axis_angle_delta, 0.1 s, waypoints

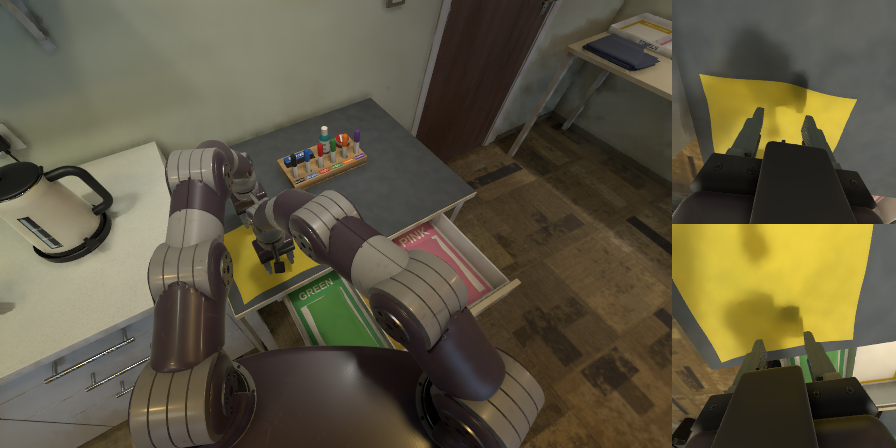R 426 161 849, 0 0 -100, 50 -87 0, 55. L 580 250 853, 0 1 -100, 49 -87 -1, 55. Base. Head 0 54. Camera 16 2 1617, 58 0 -81, 0 -100 0

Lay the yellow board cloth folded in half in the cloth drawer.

right position: 0.0 0.3 -1.6; rotation: 0.69 -0.48 -0.55 0.6
left position: 0.0 0.2 -1.2; rotation: 0.31 0.93 0.19 0.3
base: 0.0 0.1 0.0
head: -0.5 0.0
